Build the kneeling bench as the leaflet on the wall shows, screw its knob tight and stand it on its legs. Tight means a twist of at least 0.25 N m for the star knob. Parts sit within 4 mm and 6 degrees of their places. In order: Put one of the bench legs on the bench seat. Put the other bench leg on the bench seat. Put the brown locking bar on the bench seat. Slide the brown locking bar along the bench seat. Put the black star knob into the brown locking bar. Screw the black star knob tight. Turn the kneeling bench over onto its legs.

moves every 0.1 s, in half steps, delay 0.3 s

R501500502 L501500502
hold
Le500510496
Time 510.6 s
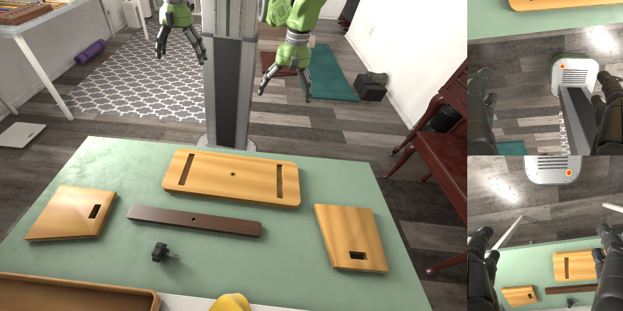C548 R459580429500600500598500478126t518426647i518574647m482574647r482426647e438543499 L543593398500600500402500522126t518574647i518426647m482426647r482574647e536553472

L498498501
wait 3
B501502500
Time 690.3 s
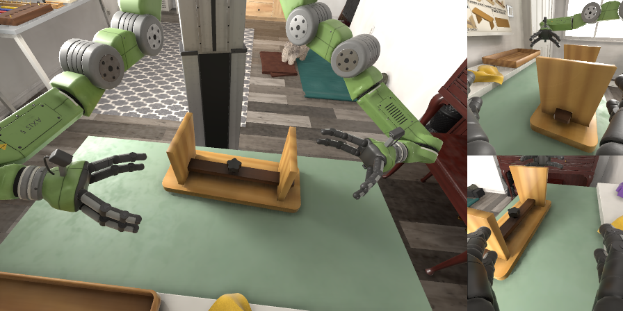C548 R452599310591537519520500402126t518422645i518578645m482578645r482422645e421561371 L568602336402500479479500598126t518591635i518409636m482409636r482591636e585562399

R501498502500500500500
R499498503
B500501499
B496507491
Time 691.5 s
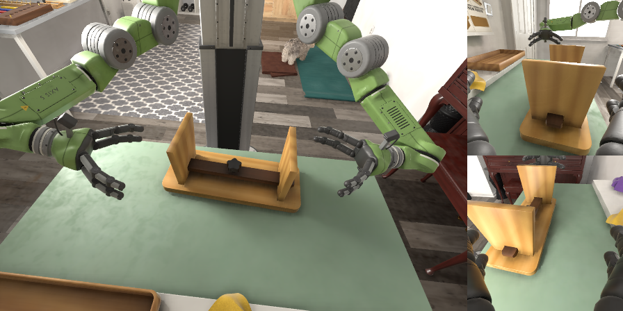C548 R443599335593537503503500400126t518413638i518587639m482587639r482414639e423560394 L562602339400500496496500600126t518591635i518409636m482409636r482591636e590562398

B483530460
B490518476
hold
hold
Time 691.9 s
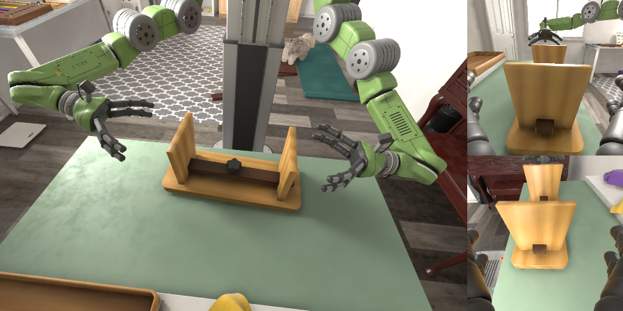C548 R440599356592538488487500401126t518413638i518587639m482587639r482414639e430560422 L558602341401500512512500599126t518591635i518409636m482409636r482591636e595563395

hold
hold
hold
hold
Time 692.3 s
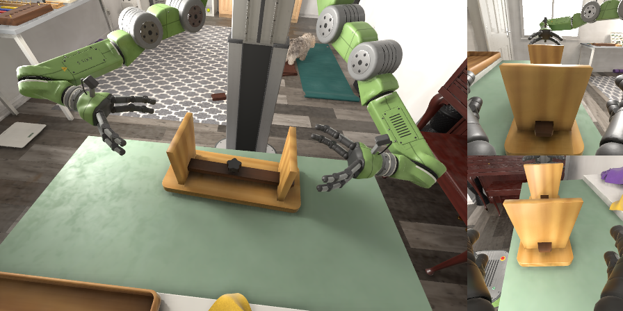C548 R439599361591537484483500401126t518413638i518587639m482587639r482414639e432560428 L556602341401500517517500599126t518591635i518409636m482409636r482591636e596563394

hold
hold
hold
hold
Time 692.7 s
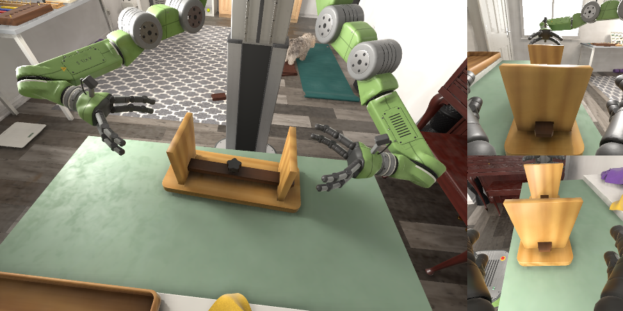C548 R439599361591537484483500401126t518413638i518587639m482587639r482414639e432560428 L556602342401500517517500599126t518591635i518409636m482409636r482591636e596562394

R501500504 L500500504
R501510504e499514498 L501510504e499514498
R501526504e499530496 L501526504e499532498
R501542502e499544496 L501542504e499544498
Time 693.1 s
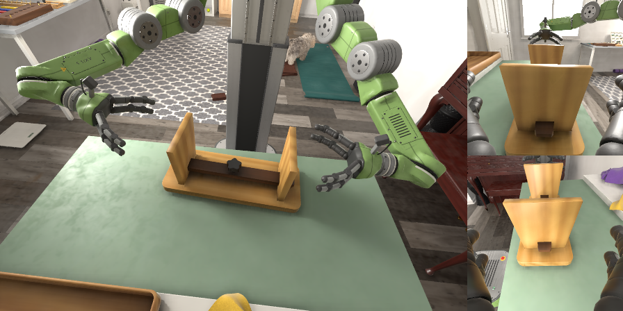C548 R439599361591537484483500401126t518413638i518587639m482587639r482414639e432560428 L556602341401500517517500599126t518591635i518409636m482409636r482591636e596562394

R501552502e499550496 L499552503e500550496
R501554502e499552496 L499552503e500552496
R501548502e499548498 L499546503e499550498
R501542504e499546498 L501544504e499548498
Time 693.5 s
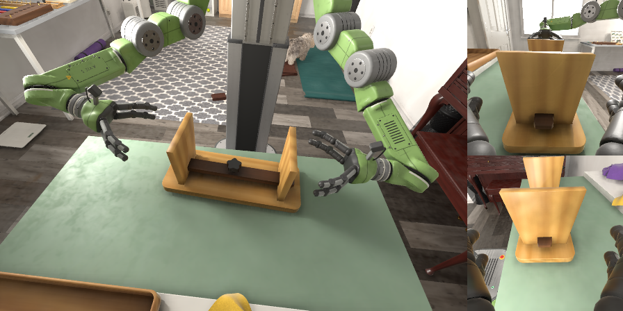C548 R439606361591537484483500401126t518413638i518587639m482587639r482414639e432566428 L556610342401500517517500599126t518591635i518409636m482409636r482591636e596568394

R501536504e499542498 L501536504e500544500
R501524504e501532497 L500522504e498532501
hold
Re499504496 L500500504e499504498
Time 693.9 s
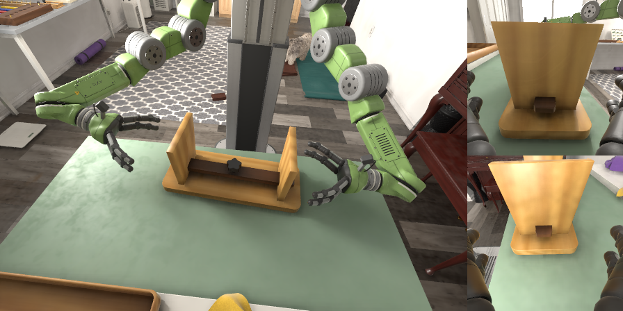C548 R439616361591537484483500401126t518413638i518587639m482587639r482414639e432576428 L556619342401500517517500599126t518591635i518409636m482409636r482591636e596579393

hold
hold
hold
R507502501499500496500 L497500503
R513504501500500494500i500501500r500499500 L495500504t500500501e494514507
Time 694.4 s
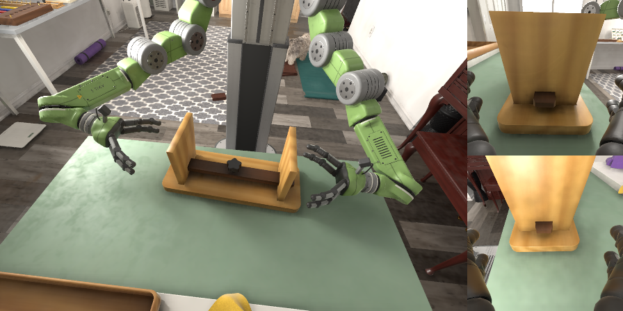C548 R439619361591537484483500401126t518413638i518587639m482587639r482414639e432580428 L556622342401500517517500599126t518591635i518409636m482409636r482591636e596582394

R520508503498500490500 L491502506e493518509
R527510502497500486500t500499499i500501499m500501499r500499499 L490504506t500499501i500501501m500501501r500499501e491518510
R532510500498500484500 L488506507e491520510
R534510499497500482500i500501499r500499499e505510496 L486506508i500502501m500502501e489524511
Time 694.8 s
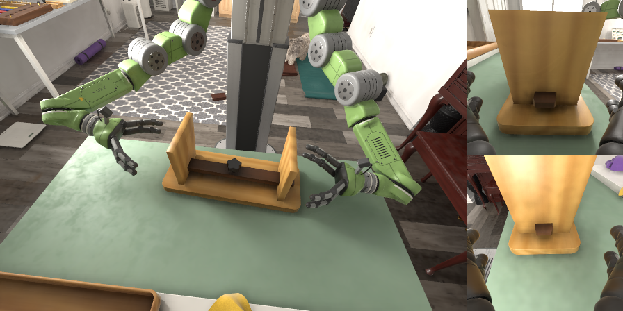C548 R440620361592535484483500401126t518413638i518587639m482587639r482413639e432581428 L556622342401500517517500599126t518591635i518409636m482409636r482591636e596584394

R534510499497500482500m500501499 L486506508i500501500m500501500e490518508
R534510499496502480500t500499500i500501499m500501499r500499499 L486504508e491512506
R534510499496502480500i500501499r500499499 L485502506e491510504
R532508498497500482500 L486502508e491510506
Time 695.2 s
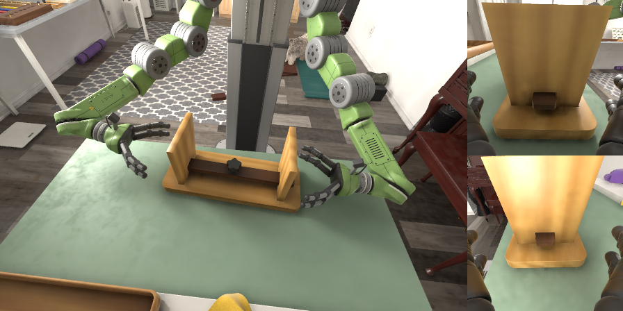C548 R447622361596522484483500401126t518412637i518588638m482588638r482412638e434584428 L553624342401500517517500599126t518590636i518411637m482411637r482590636e593588397

R530506499496500484500e503504490 L485500506e491510506
R527504498497500486500 L485500506e491510504
R527502498498500490500 L485498506e491508504
R528502500 L485500506e491508504
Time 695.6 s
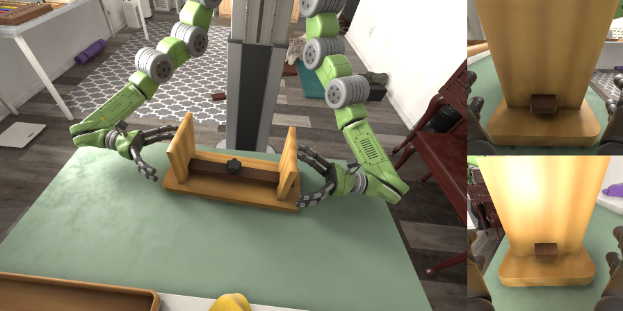C548 R454624360598509483483500401126t518411637i518589637m482589637r482411637e436588427 L550625343401500517517500599126t518590636i518411636m482411636r482590637e591590399

R528502500499500498500 L485498506e491508504
R526502500499500498500 L486500508e491508506
R523500499 L485498506e491508504
R523500497499500498500e519528510 L484498504e491506504
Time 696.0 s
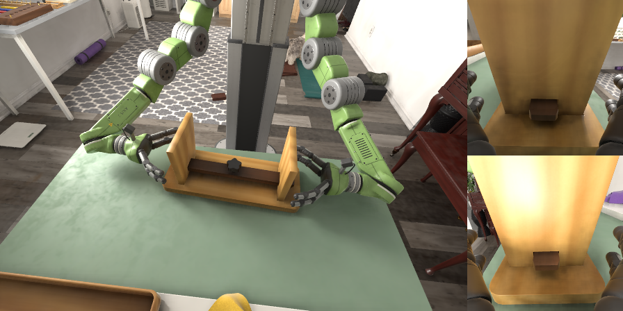C548 R459625359599503483483500401126t518411637i518589637m482589637r482411637e439589426 L547625344401500517517500599126t518590636i518411636m482411636r482590637e589592400

R519500499499500496500e511524506 L486500503e492506501
R515502500e510514503 L489498504
R509498501 L493498505
R507498501 L495500504
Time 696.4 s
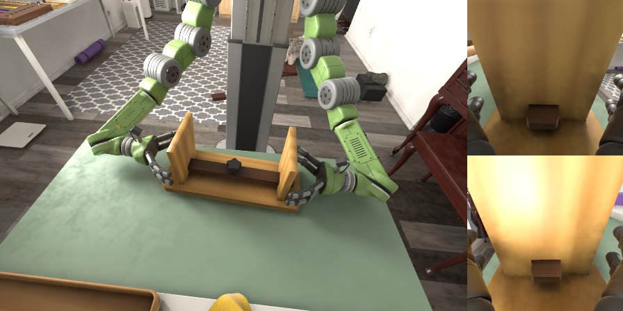C548 R465625358599501483483500401126t518411637i518589637m482589637r482411637e442592427 L543626344401500517517500599126t518590636i518411636m482411636r482590637e587594402

hold
hold
hold
hold
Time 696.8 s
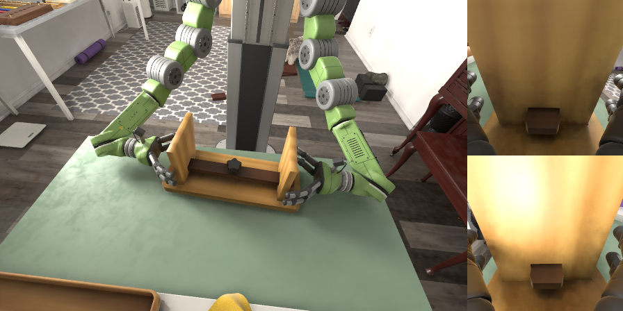C548 R467625358599500483483500401126t518411637i518589637m482589637r482411637e444594428 L542626345401500517517500599126t518590636i518411636m482411636r482590637e587595403

hold
R501498504
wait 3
R501498502t500508505i500495504m500495504r500505504 Lt500495504i500504504m500504504r500493505
Rt500514508i500490507m500490507r500510507 Lt500489507i500510507m500510507r500488508
Rt500513508i500488508m500488508r500511508 Lt500488508i500512508m500512508r500487508
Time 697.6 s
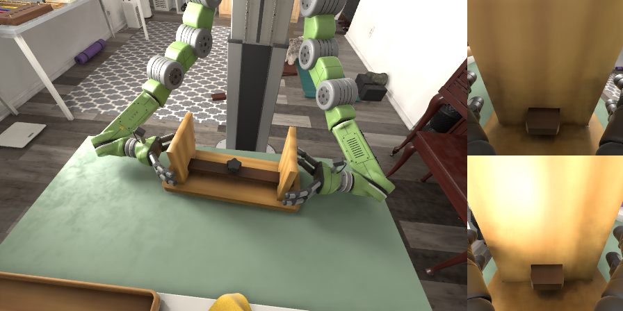C548 R467625358599500483483500401126t518411637i518589637m482589637r482411637e444594428 L542626345401500517517500599126t518590636i518411636m482411636r482590637e586595403

Rt500510505i500488507m500488507r500512507 Lt500490506i500513507m500513507r500487506
Rt500496497i500500499m500487504r500513504 Lt500495503i500500499m500512504r500488503
Ri500500499m500499500r500514502 Lt500502498i500503501m500501500r500499500
Rt500505502i500486506m500489504r500510504 Lt500490503i500522508m500517506r500484506
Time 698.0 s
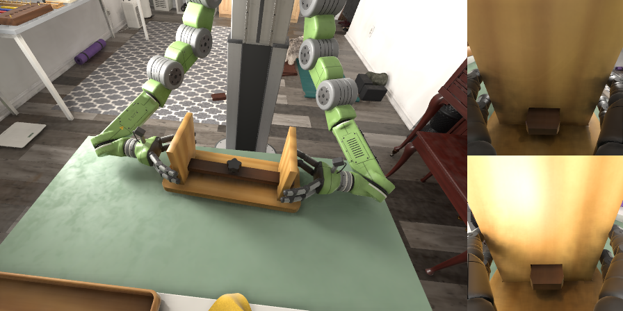C548 R467625358599500483483500401126t518421644i518583642m482579644r482420644e444594428 L542626345401500517517500599126t518580643i518418642m482420643r482578644e586595403

Rt500520507i500465511m500468509r500531508 Lt500476506i500543510m500538508r500463508
R501498502500500500500t500533508i500445509m500446507r500551506 Lt500465507i500558507m500555505r500445505
Rt500535507i500442507m500443505r500559504 Li500556507m500553505
hold
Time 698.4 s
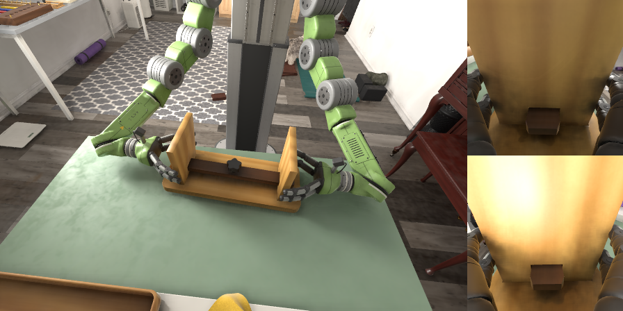C548 R467625358599500483483500401126t518420642i518582642m482578644r482426645e444595428 L542626345401500517517500599126t518579643i518419643m482423644r482575645e586595403

Rr500557504
Lm500551505
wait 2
R503496503 L499494503
R503494503 L497492503
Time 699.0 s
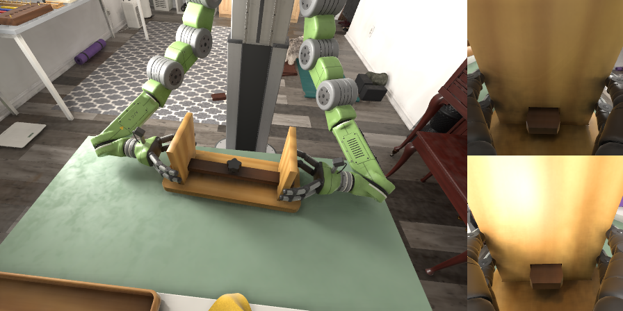C548 R467625357599500483483500401126t518422644i518579643m482575645r482426646e444594428 L542626344401500516516500599126t518578643i518422643m482426645r482574646e587595403

R503490503 L498488505
R503486503 L498484505
R503480503 L497480503
R503476503 L497478503
R503474503 L497474503
R505472502 L497472503
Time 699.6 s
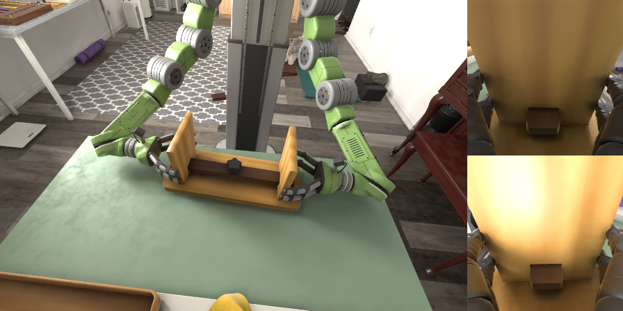C548 R467625358599500483483500401126t518422643i518579643m482574645r482426646e444595429 L542625345401500516516500599126t518578643i518422643m482426645r482574646e586595404

R504474500 L497474503
R503476501 L497476503
R503478501 L496478501
R503482501 L497482503t501465507m500550505r500448505
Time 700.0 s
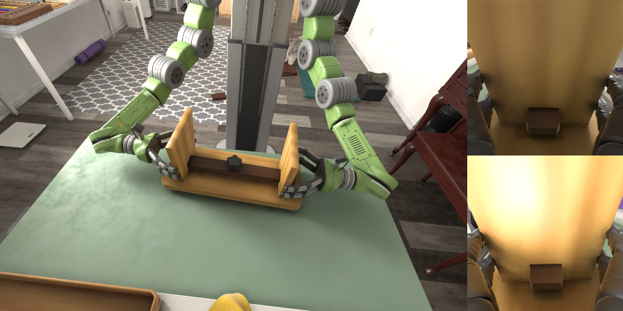C548 R467621358599500483483500401126t518422643i518579643m482574645r482426646e445594430 L542622345401500516516499599126t518578643i518422643m482426645r482574646e586595405

L497486503
Rt501535507i500445507m500446505
hold
hold
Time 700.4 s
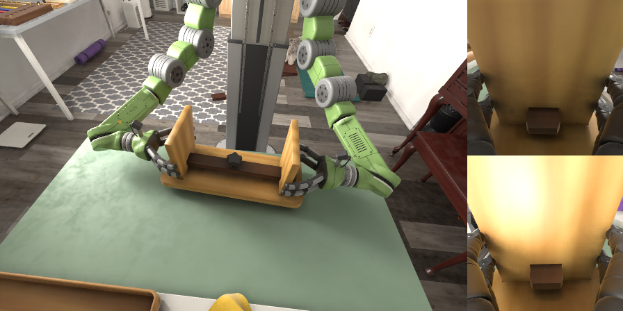C548 R467619358599500483483500401126t518422643i518579643m482574645r482426646e445593430 L542619345401500516516499599126t518578643i518422643m482426645r482574646e586594406

R505484502498500501500 L499484503
R505476502496500501500 L499476503496500501500
R503472503492500501500 L498474501492500501500
R503474503490500502500 L496476501490500502500
R503476501486500503500 L496476501486500503500
R503478501484500502500 L497476503484500502500
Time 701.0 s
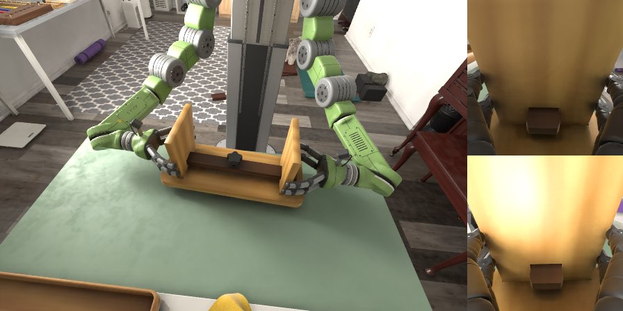C548 R467617358599500483483499401126t518422643i518579643m482575645r482426646e446593431 L542618345401500516516500599126t518578643i518422643m482426645r482574646e586594406

R503478501480500504500 L499476503479500502500
R503478501478500504500 L499478503477500503500
R503476501474500504500 L498478501474500504500t500464507m500549505
R503476501470500506500 L496478501470500506500
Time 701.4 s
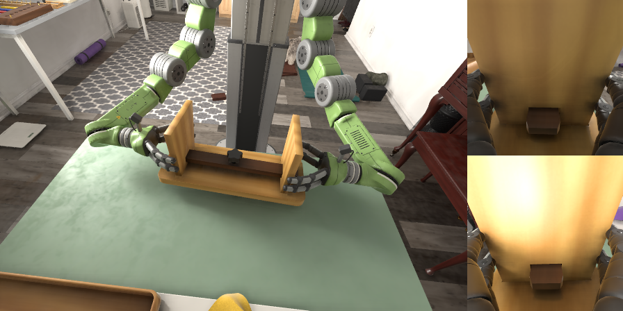C548 R467614358598500483483490402126t518422643i518579643m482575645r482426646e446593431 L542614345401499517517509598126t518578643i518422643m482426645r482574646e586594407

R502476499468500506500 L497476503468500506500
R502476499468500506500 L497476503467500504500
R504476500466500507500 L499478503467500504500
R505478502465500505500 L499478503465500505500
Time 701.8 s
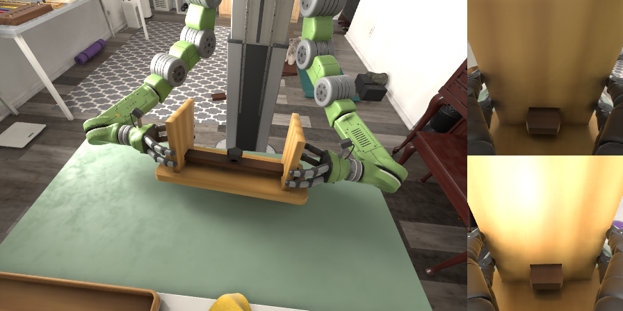C548 R467611358598500483483472405126t518422643i518579643m482574645r482426646e447594432 L542612344401500517516527595126t518578643i518422643m482426645r482574646e586594407

R503478501465500505500 L499480503465500505500
R503480501466500507500 L497480503465500505500
R503480501466500507500 L496482501465500505500
R503482501465500505500t500536507i500446507m500447505r500558504 L496484501465500505500t501463507m500548505
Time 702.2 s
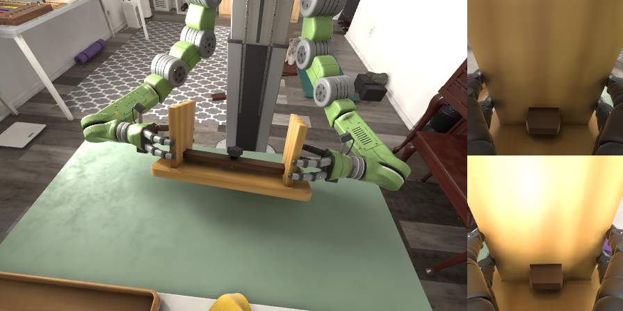C548 R467609357599500483485451414126t518422643i518579643m482574645r482426646e447594432 L542609344401500517514549586126t518578643i518422643m482426645r482574646e585595408

R503484501465500505500 L497484503465500505500
R503486501466500507500 L497486503465500505500
R503486501466500507500 L499486503465500505500
R503486501465500505500 L499486503465500505500
